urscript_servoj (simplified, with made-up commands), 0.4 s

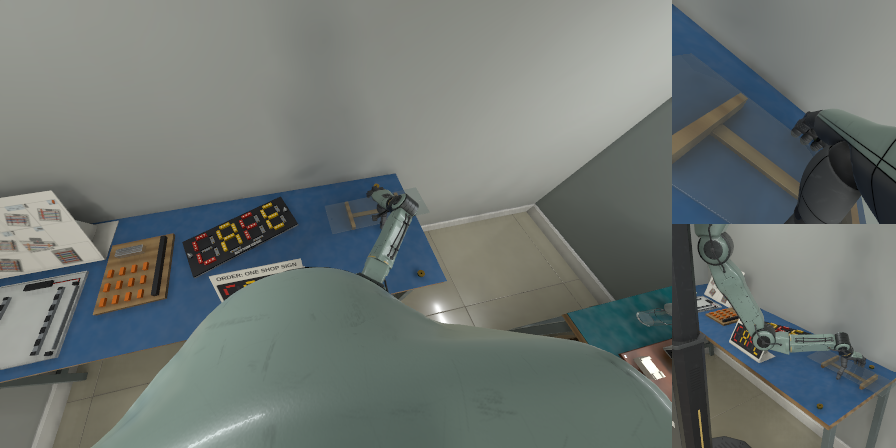R joints 43 21 73 29 -65 -49, 598 -344 16, 6 0 -100, 100 0 6, 115, tips 21 -24 140, 28 143 136, 6 143 137, -16 143 135. Torso joints 698. Base. Camera 93 -17 863, 50 -14 -86, -26 -96 0
servoj([0.7591, 0.3747, 1.2708, 0.5100, -1.1396, -0.8509])
rq_move(0)
set_thumb([0.021, -0.024, 0.140])
set_index([0.028, 0.143, 0.136])
set_middle([0.006, 0.143, 0.137])
set_ring([-0.016, 0.143, 0.135])
set_torso([0.698])
set_base([0.000, 0.000, 0.0000])

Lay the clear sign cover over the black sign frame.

servoj([0.7612, 0.3690, 1.2711, 0.5213, -1.1312, -0.8515])
set_thumb([0.021, 0.008, 0.149])
set_index([0.027, 0.126, 0.142])
set_middle([0.005, 0.134, 0.140])
set_ring([-0.016, 0.137, 0.137])
set_base([0.000, 0.000, 0.0002])
